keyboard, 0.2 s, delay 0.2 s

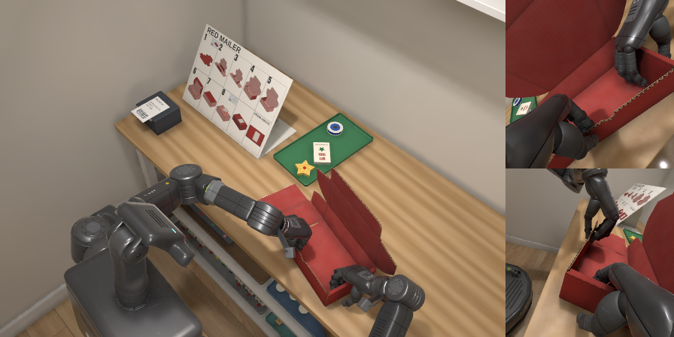R 229 1225 541, -31 95 -6, -46 -9 89, 36, tips 15 22 124, 21 72 125, 4 73 125, -13 76 122, -28 75 109. L 110 1189 662, -6 100 -4, -89 -7 -45, 0, tips 15 -38 124, 20 -51 126, 4 -51 125, -13 -50 121, -28 -49 109. Base. Camera 2045, -1 78 63, 100 1 0

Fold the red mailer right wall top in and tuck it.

R> k1 ring 0 -1 -1
